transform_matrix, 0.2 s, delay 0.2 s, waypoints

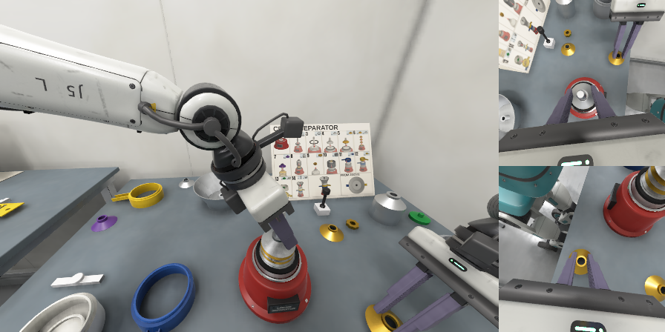R 286 -270 820, -8 45 -89, 99 17 0, 26. L 391 -80 941, 15 -43 -89, -94 -34 0, 46. Base. Camera 161 -5 1207, 89 -4 -46, -5 -100 0
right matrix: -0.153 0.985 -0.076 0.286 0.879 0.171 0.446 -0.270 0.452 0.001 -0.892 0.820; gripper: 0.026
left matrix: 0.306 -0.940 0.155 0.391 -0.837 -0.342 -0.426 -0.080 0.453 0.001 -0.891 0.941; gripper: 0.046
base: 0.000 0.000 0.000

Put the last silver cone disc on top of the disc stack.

right matrix: -0.080 0.996 -0.037 0.308 0.890 0.088 0.448 -0.241 0.450 0.003 -0.893 0.890; gripper: 0.016
left matrix: 0.309 -0.937 0.162 0.392 -0.835 -0.348 -0.425 -0.050 0.455 -0.004 -0.890 0.971
